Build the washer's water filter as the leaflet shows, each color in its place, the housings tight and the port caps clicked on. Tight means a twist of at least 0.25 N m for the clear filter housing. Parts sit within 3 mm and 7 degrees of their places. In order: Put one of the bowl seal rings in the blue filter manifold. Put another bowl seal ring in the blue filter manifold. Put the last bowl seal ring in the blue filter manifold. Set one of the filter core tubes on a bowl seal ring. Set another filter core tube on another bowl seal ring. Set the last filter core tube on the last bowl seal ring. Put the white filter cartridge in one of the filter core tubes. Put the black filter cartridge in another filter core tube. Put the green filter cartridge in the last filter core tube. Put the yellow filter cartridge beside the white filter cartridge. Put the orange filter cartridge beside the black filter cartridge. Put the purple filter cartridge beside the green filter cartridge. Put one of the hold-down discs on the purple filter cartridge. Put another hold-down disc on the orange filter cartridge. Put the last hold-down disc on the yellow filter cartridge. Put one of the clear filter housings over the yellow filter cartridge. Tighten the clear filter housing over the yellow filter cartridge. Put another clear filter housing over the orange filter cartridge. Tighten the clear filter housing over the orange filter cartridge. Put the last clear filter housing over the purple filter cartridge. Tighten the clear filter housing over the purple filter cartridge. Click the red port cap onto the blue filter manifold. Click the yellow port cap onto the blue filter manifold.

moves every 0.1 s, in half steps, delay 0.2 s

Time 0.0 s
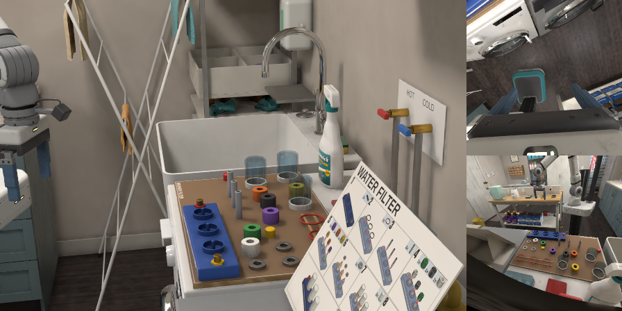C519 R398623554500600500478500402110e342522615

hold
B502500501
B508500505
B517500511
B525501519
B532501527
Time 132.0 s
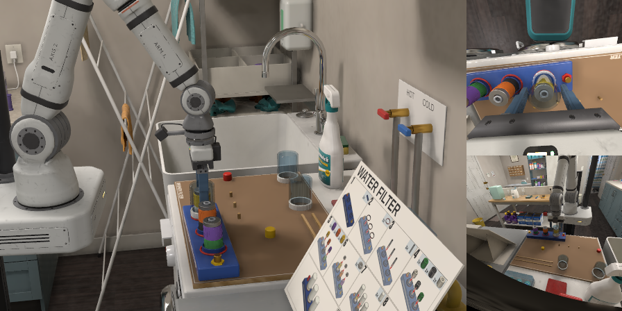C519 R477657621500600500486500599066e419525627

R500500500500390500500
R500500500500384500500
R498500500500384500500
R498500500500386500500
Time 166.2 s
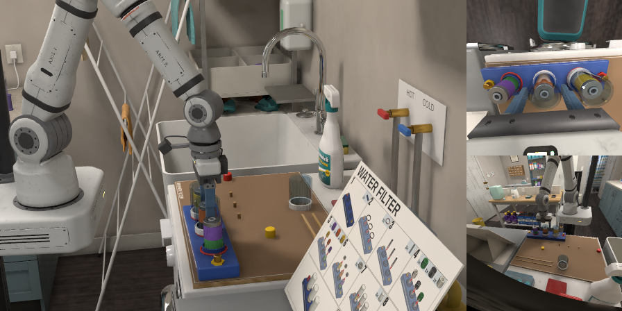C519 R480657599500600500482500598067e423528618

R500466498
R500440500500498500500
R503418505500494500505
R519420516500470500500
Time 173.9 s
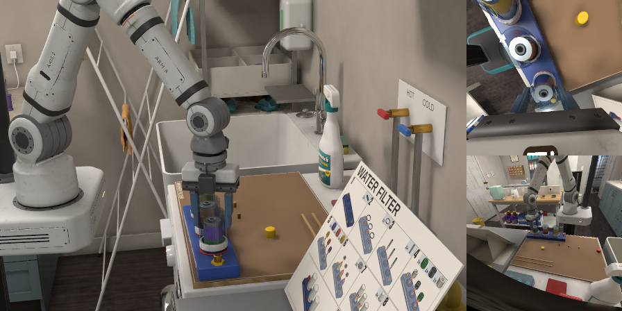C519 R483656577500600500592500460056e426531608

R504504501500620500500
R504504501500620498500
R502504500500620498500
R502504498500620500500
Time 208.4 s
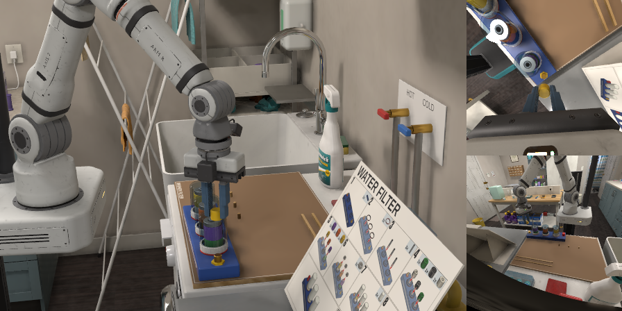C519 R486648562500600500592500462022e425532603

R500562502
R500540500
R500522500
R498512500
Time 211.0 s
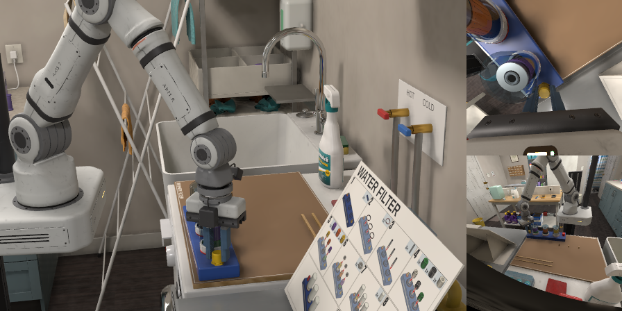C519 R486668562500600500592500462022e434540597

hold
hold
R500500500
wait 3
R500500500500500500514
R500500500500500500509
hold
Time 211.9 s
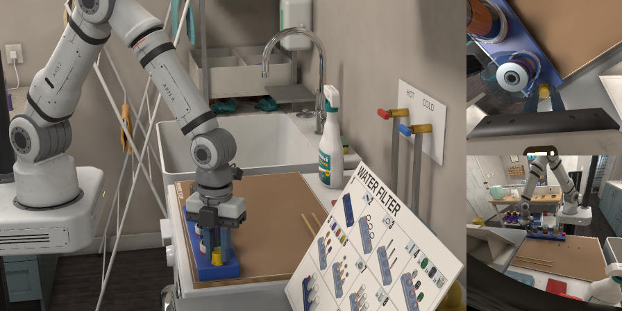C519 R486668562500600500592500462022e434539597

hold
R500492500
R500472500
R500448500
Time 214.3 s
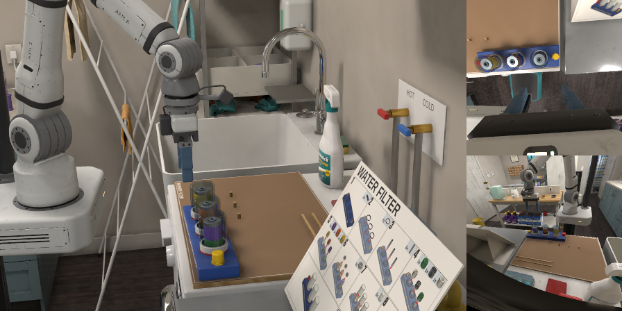C519 R471625572500600500517500401069e403522618

hold
hold
hold
hold
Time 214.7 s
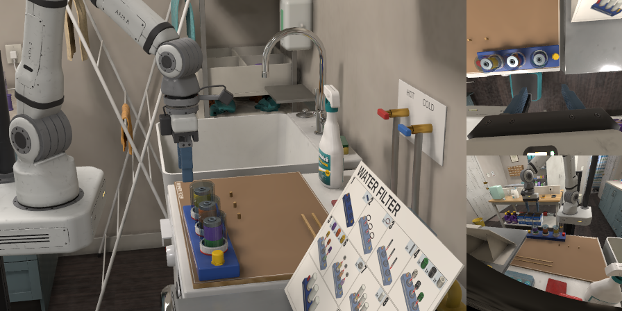C519 R471625572500600500517500401069e403522617

done
